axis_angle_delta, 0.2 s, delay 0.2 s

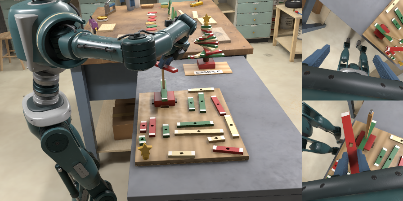R 400 -223 243, -13 56 -82, 98 21 -1, 23. L 401 111 430, 0 0 -100, 0 -100 0, 110. Base. Camera -139 -1273 708, 36 81 -47, 90 -44 -7

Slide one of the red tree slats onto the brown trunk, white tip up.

right position: 1.3 5.3 3.9; rotation: 0.01 0.02 -1.00 14.5; gripper: 1.3
left position: 0.0 0.0 0.0
